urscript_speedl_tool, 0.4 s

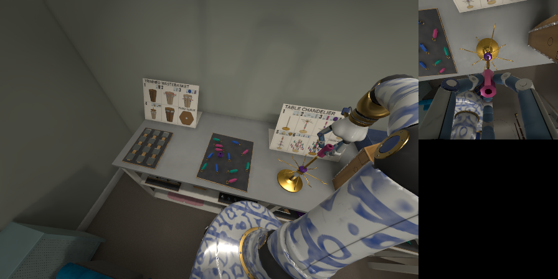R 460 452 309, 1 100 -1, 61 -2 -79, 21, tips 0 -18 146, 16 9 146, -18 9 146. Base. Head 20 52. Camera 1609, 0 79 62, 100 0 0

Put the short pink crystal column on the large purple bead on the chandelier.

speedl(in_tool([0.010, -0.005, 0.053, 0.00, 0.00, 0.00]), a=5)
rq_move(243)
set_thumb([0.000, 0.000, 0.000])
set_index([0.000, 0.000, 0.000])
set_middle([0.000, 0.000, 0.000])
set_base([0.000, 0.000, 0.000])
set_head([0.00, 0.00])
